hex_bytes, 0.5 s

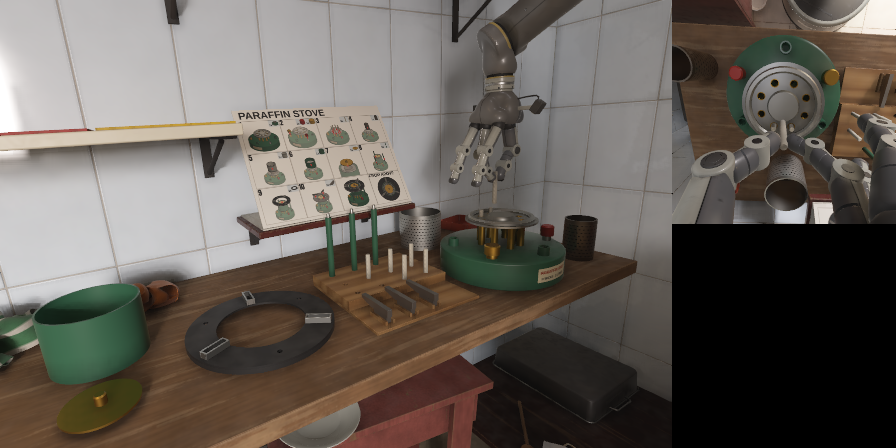R 359 124 856, 0 100 0, -88 0 -48, 5, tips 0 -16 175, 30 94 176, 0 12 178, -30 98 175. Base. Camera 355, -2 25 97, 100 6 0

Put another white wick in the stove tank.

811629892800800800FFF800800800800800800800800800800800800800800800
